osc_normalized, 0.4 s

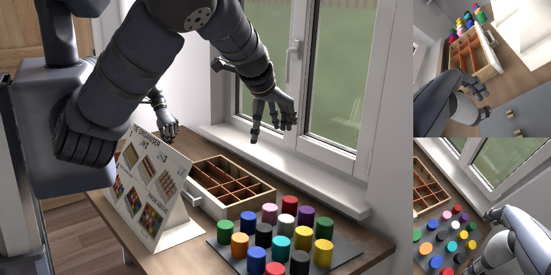R 491 -146 407, 0 0 -100, 87 50 0, 96, tips 15 -12 123, 21 106 124, 4 106 125, -13 107 122, -28 104 102. L 413 557 125, 0 -3 -100, -27 96 -3, 15, tips 15 -32 124, 24 -62 126, 6 -62 125, -10 -40 66, -22 -39 59. Camera 47 -913 753, 32 87 -38, 93 -36 -2

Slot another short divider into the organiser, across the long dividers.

[0.000, 0.000, 0.000, 0.000, 0.000, 0.000, -1.00, 0.000, 0.000, 0.000, 0.000, 0.000, 0.000, 0.000, 0.000, 0.000, 0.000, 0.000, 0.000, 0.000, 0.000, 0.000, -0.362, 0.349, -0.053, 0.000, 0.000, 0.000, 0.68, 0.000, 0.000, 0.000, 0.000, 0.000, 0.000, 0.000, 0.000, 0.000, 0.000, 0.000, 0.000, 0.000, 0.000, 0.000]
